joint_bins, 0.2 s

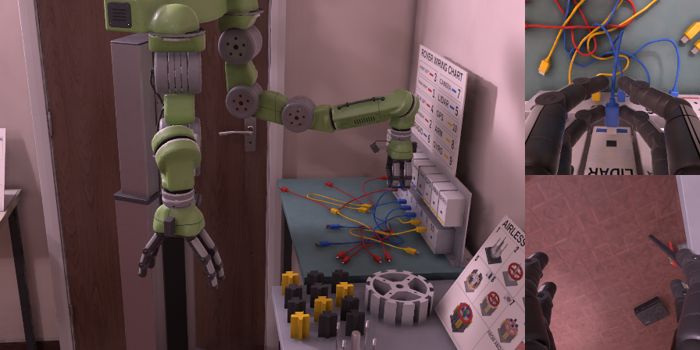R joints 63 5 78 35 106 164 39, 297 -618 265, 0 0 -100, 100 7 0, 126, tips 18 -74 147, 18 74 147, -18 74 147, -18 -74 147. L joints 9 5 61 40 49 -132 -25, 569 267 155, 3 -1 -100, -43 90 -2, 8, tips 18 12 146, 18 -11 147, -18 -13 147, -18 14 147. Torso joints 814. Base. Camera 847 -1629 918, -33 87 -37, 93 36 1

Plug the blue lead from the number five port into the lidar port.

128 128 128 128 128 128 128 255 128 128 128 128 128 128 128 128 128 128 128 128 130 137 123 121 130 128 127 16 128 128 128 128 128 128 128 128 128 128 128 127 128 128 128 128
